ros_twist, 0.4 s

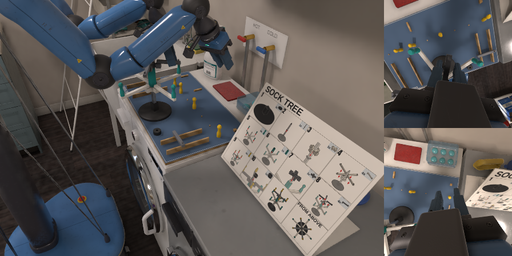R 658 -299 1149, 50 4 -86, 29 -95 13, 26. L 553 -106 1100, 22 -12 -97, -50 -87 0, 26. Base. Camera 171 -1037 1570, 35 70 -62, 90 -45 0

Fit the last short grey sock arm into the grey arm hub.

right_twist: {linear: {x: -0.077, y: -0.013, z: -0.074}, angular: {x: 0.49, y: 0.46, z: -0.60}}
right_gripper: {position: 0.026}
left_twist: {linear: {x: 0.065, y: 0.099, z: 0.086}, angular: {x: -0.04, y: -0.08, z: 0.19}}
left_gripper: {position: 0.026}
cmd_vel: {linear: {x: 0.000, y: 0.000}, angular: {z: 0.000}}
